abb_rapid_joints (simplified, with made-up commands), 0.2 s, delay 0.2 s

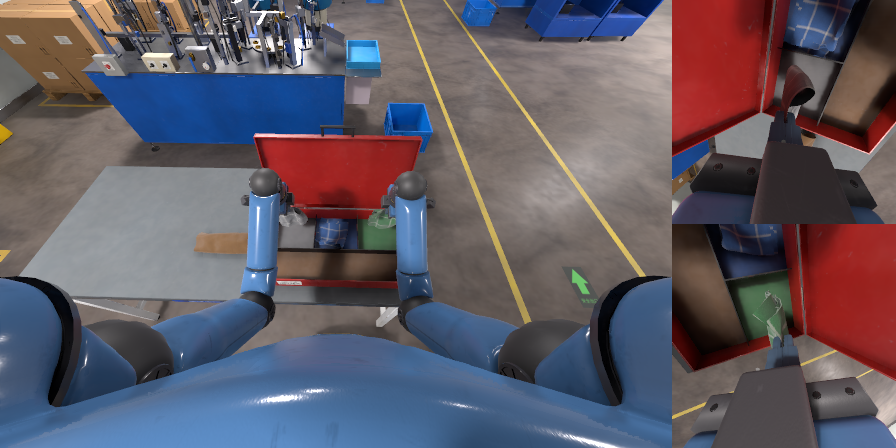R joints -5 14 115 -2 -108 -87, 550 -187 1038, 34 -1 -94, 94 0 34, 3. L joints -5 15 112 -2 -107 -86, 563 175 1035, 34 -1 -94, -94 0 -34, 3. Torso joints 759. Base. Head 0 58. Camera 99 0 1671, 53 0 -85, 0 -100 0
T_ROB_R: MoveAbsJ [-4.5,13.8,114.6,-2.2,-108.3,-86.6], v10, fine, tool0;
T_ROB_R: g_MoveTo 3.0;
T_ROB_L: MoveAbsJ [-5.5,15.5,111.6,-1.5,-107.1,-85.6], v10, fine, tool0;
T_ROB_L: g_MoveTo 3.0;
Set_torso [759.2];
Set_base [0.0,0.0,0.0];
Set_head [-0.1,58.0];

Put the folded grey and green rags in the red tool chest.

T_ROB_R: MoveAbsJ [-4.4,14.6,112.6,-2.2,-106.8,-86.6], v50, fine, tool0;
T_ROB_R: g_MoveTo 0.2;
T_ROB_L: MoveAbsJ [-5.3,16.3,109.7,-1.4,-105.8,-85.7], v40, fine, tool0;
T_ROB_L: g_MoveTo 0.9;
Set_base [0.0,0.1,0.0];
